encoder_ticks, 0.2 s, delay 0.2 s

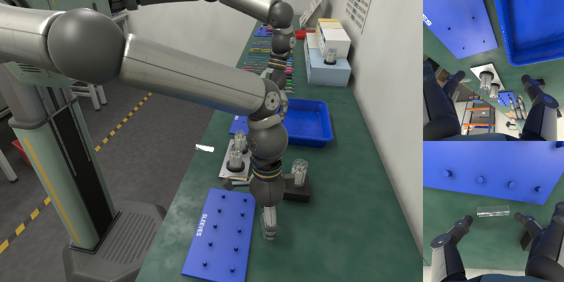R joints 94 22 -124 63 -58 15 31, 674 -228 39, 8 2 -100, -25 97 0, 77, tips 0 -49 145, 23 102 129, 0 46 146, -23 102 129. L joints 94 25 -112 61 -68 34 -74, 630 165 106, -15 -34 -93, 92 -39 0, 105, tips 0 62 145, 23 -102 129, 0 -61 147, -23 -102 129. Torso joints 739. Base. Camera 664 -664 568, -21 79 -58, 97 24 -3
3122,2300,638,2762,1390,2224,2400,77,0,-49,145,23,102,129,0,46,146,-23,102,129,3121,2337,779,2740,1271,2434,1209,105,0,62,145,23,-102,129,0,-61,147,-23,-102,129,739,0,0,2048

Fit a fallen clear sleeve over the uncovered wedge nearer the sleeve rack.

3102,2292,637,2745,1403,2219,2396,77,0,-48,145,23,103,130,0,46,146,-23,103,130,3121,2337,779,2741,1271,2434,1210,106,0,63,145,23,-102,129,0,-61,147,-23,-102,129,739,0,0,2048
